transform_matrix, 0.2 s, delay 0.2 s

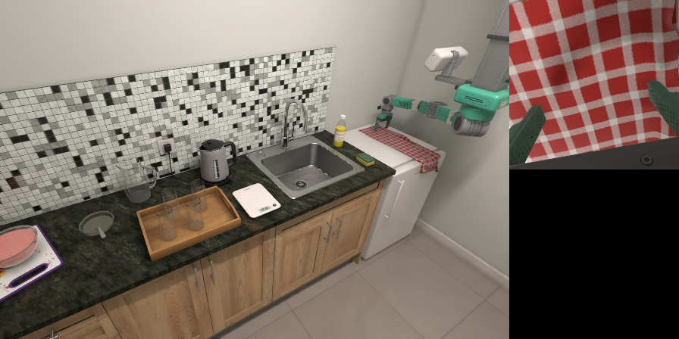R 627 -234 893, 2 -1 -100, -4 -100 1, 110. Base. Camera -566 1566 1837, 72 -41 -57, -50 -87 -1
matrix: 0.999 -0.045 0.018 0.627 -0.044 -0.999 -0.013 -0.234 0.019 0.012 -1.000 0.893; gripper: 0.110
base: 0.000 0.000 0.000

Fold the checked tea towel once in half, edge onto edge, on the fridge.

matrix: 0.999 -0.040 0.005 0.628 -0.040 -0.999 -0.003 -0.222 0.005 0.002 -1.000 0.864
